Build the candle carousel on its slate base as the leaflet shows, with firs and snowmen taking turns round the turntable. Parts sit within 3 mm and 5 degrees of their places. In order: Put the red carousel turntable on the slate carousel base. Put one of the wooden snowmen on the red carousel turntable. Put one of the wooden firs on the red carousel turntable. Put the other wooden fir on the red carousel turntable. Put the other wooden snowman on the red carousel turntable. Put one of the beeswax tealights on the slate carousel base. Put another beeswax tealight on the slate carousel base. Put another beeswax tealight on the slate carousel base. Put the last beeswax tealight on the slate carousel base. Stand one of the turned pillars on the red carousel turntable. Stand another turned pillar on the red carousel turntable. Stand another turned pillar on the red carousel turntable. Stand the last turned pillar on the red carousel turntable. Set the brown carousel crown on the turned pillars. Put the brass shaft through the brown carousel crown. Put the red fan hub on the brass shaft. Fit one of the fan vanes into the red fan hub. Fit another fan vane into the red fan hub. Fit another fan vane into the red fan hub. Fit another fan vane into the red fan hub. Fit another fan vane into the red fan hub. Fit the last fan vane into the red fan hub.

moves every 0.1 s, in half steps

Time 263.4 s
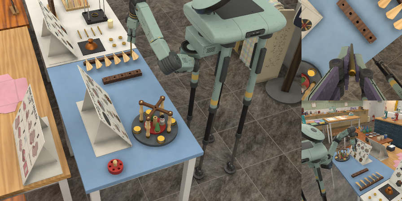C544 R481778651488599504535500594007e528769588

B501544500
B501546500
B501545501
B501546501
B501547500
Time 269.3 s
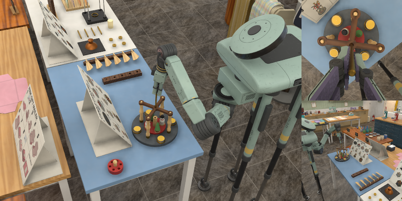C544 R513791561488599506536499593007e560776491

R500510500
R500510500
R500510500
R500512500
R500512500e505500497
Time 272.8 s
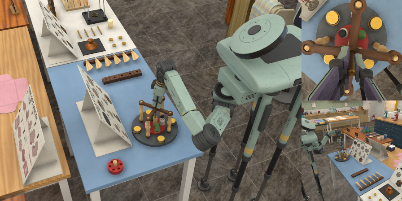C544 R513812561488599506536499593007e561787485

R500512500
R500500500
hold
hold
hold
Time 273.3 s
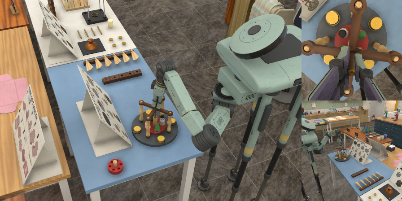C544 R513812561488599506536499593007e561788485

hold
hold
R501500502
R499500503e508486502
R499502503e516478502
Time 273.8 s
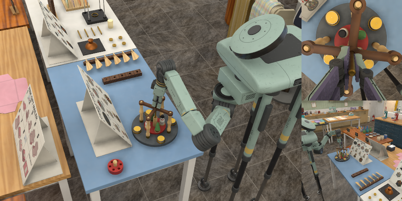C544 R513812561487599506536499593007e562786486

R498504501e517478501
R498506501e513486499
R500508500
hold
R500510500
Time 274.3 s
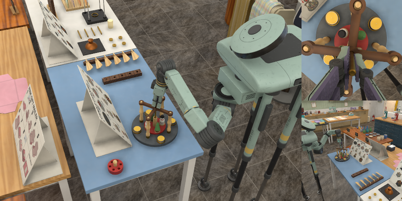C544 R513812561487599505536500593007e565783486

hold
R500512500
R499514498
R497500499
hold
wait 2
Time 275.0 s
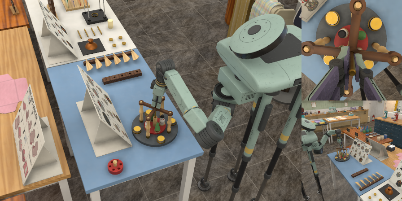C544 R513812561488599506536499593007e564783486

hold
hold
R500502500500500500533
hold
hold
R500500500
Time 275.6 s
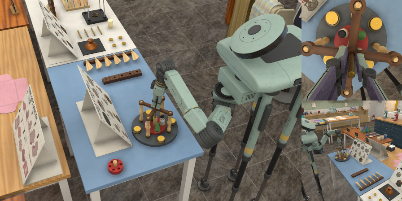C544 R513812561488599506536499593018e564783486

hold
hold
hold
hold
R500498500
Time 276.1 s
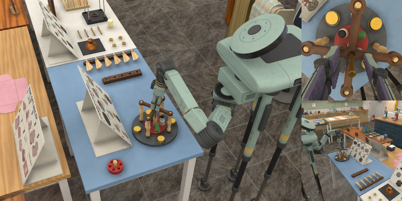C544 R513812561488599506536499593040e564783486

R500486500
R500474500
R500464500
R500460500
R500456500
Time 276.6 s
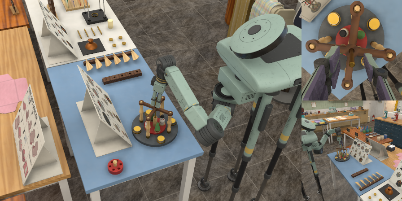C544 R513805561488599506536499593040e564780487

R502456499
R502460499
R502466499
R500472500
R498478501
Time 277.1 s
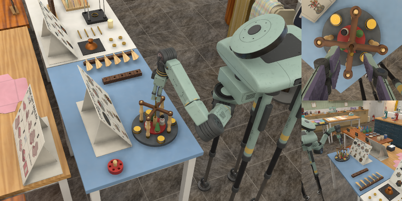C544 R513796561488599506536499593040e564776490

hold
hold
R500500500
hold
R500500496500498500540e507494500
R495500482499492498540
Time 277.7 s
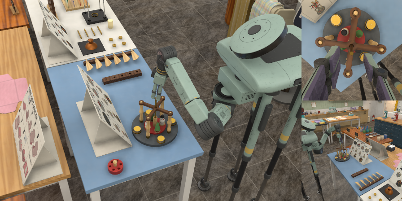C544 R513794561488599506536499593040e564775490

R491500463499486498540
R486500445498482497540
R484500434497478495540
R480502429498474494539
R476504425498474494500
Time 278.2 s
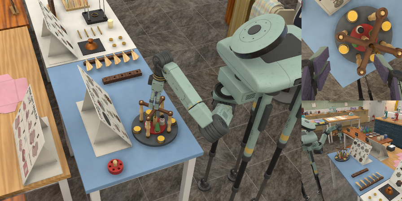C544 R509794547491600502519500598079e569776487

R473510425498474497500
R469514427498476497500e516504492
R466522425500476496500e512506492
R463528428500476496500
R459534429498476497500
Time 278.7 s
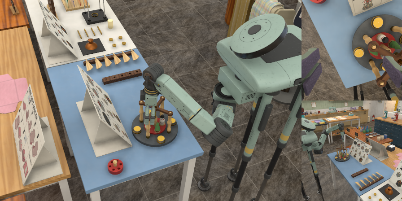C544 R501798528495600501497499600100e572778485

R457536430498478497500
R455536431500478496500
R454538432501478497500
R453538438499480498500
R453540445499484498500
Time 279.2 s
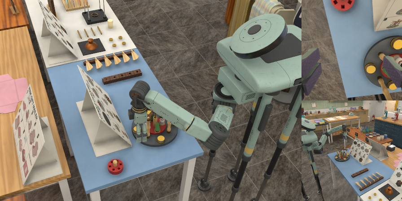C544 R489808510499600500477500597100e568783484

R450540456499486498500
R444544465500488500500
R440546474498492501500
R440548481498494501500
R440550484498494501500
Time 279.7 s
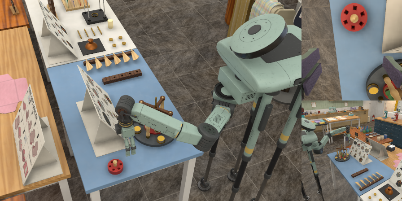C544 R475819501501600500468500595100e559788486

R444550486499494503500
R449548488499496503500
R456544491499496503500
R468540495
R479538497
